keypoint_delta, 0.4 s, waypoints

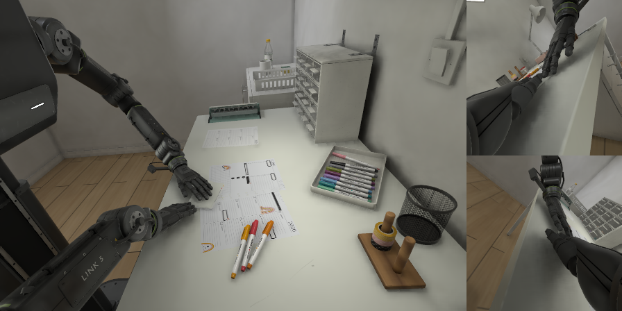R -213 479 424, 6 99 11, 32 -13 94, 25, tips 47 87 63, 22 120 82, 2 131 84, -15 122 82, -33 104 71. L -186 497 569, 16 91 -38, -64 39 66, 25, tips 47 -87 62, 22 -120 81, 4 -129 85, -15 -122 82, -34 -103 71. Camera 1198, -5 51 86, 99 10 0

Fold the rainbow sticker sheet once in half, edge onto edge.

R499502501502499503499501495t500500500i500499501m503497503r500500501l500500500 L500476511489506520491508508t500500500i500500501m500500500r500501501l500502501
